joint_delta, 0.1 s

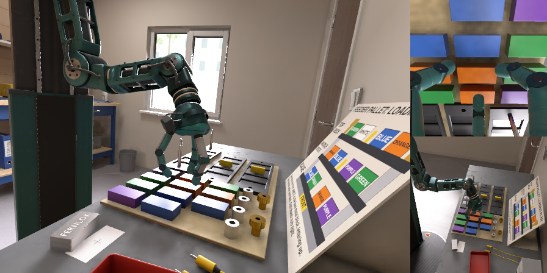R joints -29 6 96 -23 -69 -143, 441 154 63, 0 0 -100, -99 11 0, 61, tips 0 -46 153, 31 18 153, -31 18 153. Torso joints 827. Base. Camera 799 -158 235, -69 71 -17, 70 71 10

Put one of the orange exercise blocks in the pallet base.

R500501495500504502491t500507500i497498500m503498499 B500500500
